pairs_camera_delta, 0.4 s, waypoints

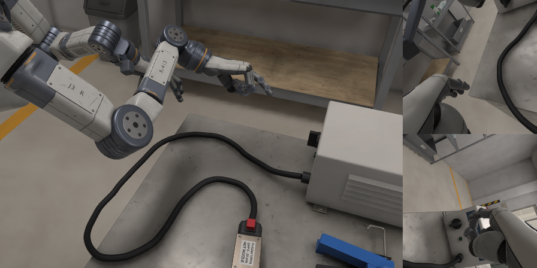R 105 -68 930, 40 89 22, 91 -42 5, 0, tips 32 78 94, 28 110 122, 5 40 64, -10 38 59, -22 38 54. L -111 -82 1036, 0 77 64, -91 26 -31, 96, tips 15 12 123, 21 -106 124, 4 -106 125, -13 -107 122, -28 -104 102. Camera 693, 0 -77 -64

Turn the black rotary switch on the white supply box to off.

done
